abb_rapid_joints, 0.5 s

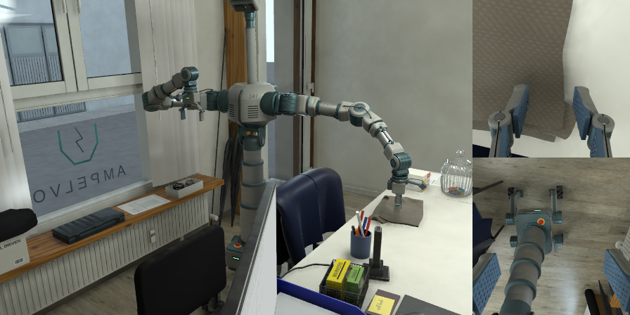R joints 94 36 -61 119 -72 115 -93, 361 -129 1174, 0 0 -100, 0 -100 0, 96. L joints 109 97 -146 56 109 -60 49, 167 798 806, -6 0 -100, 100 7 -6, 44. Torso joints 390. Base. Camera 1949 1033 1539, -83 -48 -27, -49 87 -4
T_ROB_R: MoveAbsJ [94.5,36.2,-60.8,118.9,-71.7,115.4,-92.6], vmax, fine, tool0;
T_ROB_R: g_MoveTo 96.0;
T_ROB_L: MoveAbsJ [109.0,97.0,-145.7,55.8,108.8,-60.0,49.1], vmax, fine, tool0;
T_ROB_L: g_MoveTo 44.3;
Set_torso [390.1];
Set_base [0.0,0.0,0.0];

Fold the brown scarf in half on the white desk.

T_ROB_R: MoveAbsJ [94.4,36.3,-60.8,119.0,-71.6,115.3,-92.5], vmax, fine, tool0;
T_ROB_L: MoveAbsJ [81.5,84.0,-147.6,47.9,141.4,-45.5,38.4], vmax, fine, tool0;
Set_base [0.0,0.1,0.0];
